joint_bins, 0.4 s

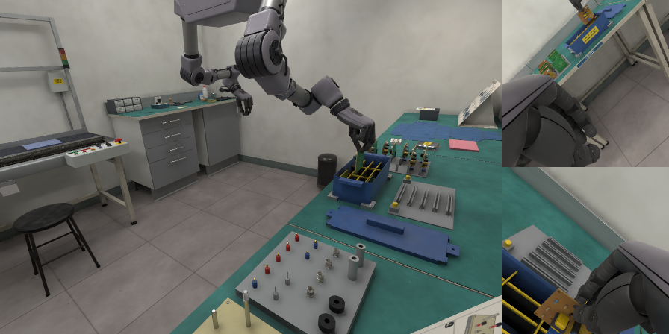R joints -42 6 110 -40 -72 103, 150 -413 168, 0 -9 -100, 9 -99 9, 0, tips 15 42 123, 21 52 125, 5 51 124, -12 42 56, -28 40 51. L joints 8 26 86 68 -96 -95, 408 324 196, 5 -9 -99, 10 99 -9, 8, tips 15 -35 124, 21 -58 125, 5 -58 125, -11 -40 66, -27 -38 59. Torso joints 707. Base. Camera -670 -659 427, 69 62 -36, 65 -76 -6

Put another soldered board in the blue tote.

117 126 130 123 135 134 1 128 128 128 128 128 128 128 128 128 128 128 128 128 128 128 128 128 128 128 128 128 21 128 128 128 128 128 128 128 128 128 128 128 128 128 128 128 128 128 128 128
